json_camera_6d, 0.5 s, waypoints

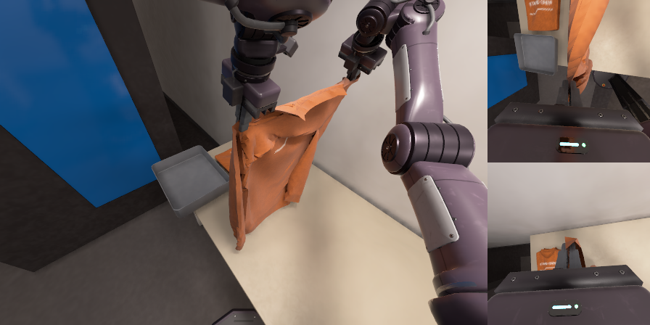R 364 -288 590, 28 25 93, 59 72 -37, 3. L -4 -86 391, -13 53 84, 58 73 -37, 3. Base. Head 0 45. Camera 850, -1 -71 -71
{"right": {"position": [0.364, -0.288, 0.590], "rotation": [0.756, -0.652, -0.050, 0.593, 0.716, -0.369], "gripper": 0.003}, "left": {"position": [-0.004, -0.086, 0.391], "rotation": [0.805, -0.440, 0.398, 0.579, 0.728, -0.367], "gripper": 0.003}, "base": [0.000, 0.000, 0.000], "head": [-0.001, 0.785]}

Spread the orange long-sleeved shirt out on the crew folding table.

{"right": {"position": [0.368, -0.286, 0.585], "rotation": [0.756, -0.652, -0.057, 0.592, 0.718, -0.366], "gripper": 0.004}, "left": {"position": [-0.003, -0.083, 0.387], "rotation": [0.802, -0.438, 0.406, 0.582, 0.727, -0.365], "gripper": 0.001}, "base": [-0.042, -0.032, 0.000], "head": [-0.001, 0.785]}
